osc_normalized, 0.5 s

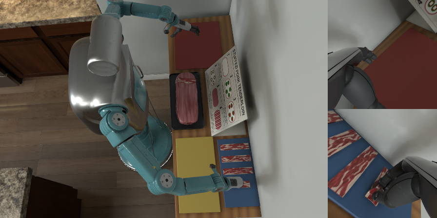R 526 -478 885, 0 0 -100, 100 -7 0, 0, tips 18 41 124, 21 55 125, 5 51 122. L 405 412 983, 0 0 -100, -100 7 0, 96, tips 15 33 110, 21 -125 110, 4 -127 111. Base. Camera 288 -636 2367, -4 39 -92, 99 -11 -9

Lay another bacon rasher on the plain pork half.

[-0.200, 0.018, 0.480, 0.000, 0.000, 0.000, 1.00, 0.000, 0.000, 0.000, 0.000, 0.000, 0.000, 0.000, 0.000, 0.000, 0.000, 0.000, 0.000, 0.000, 0.000, 0.000, -1.00, 0.000, 0.000, 0.000, 0.000, 0.000, 0.000, 0.000, 0.000, 0.000, 0.000, 0.000, 0.000]
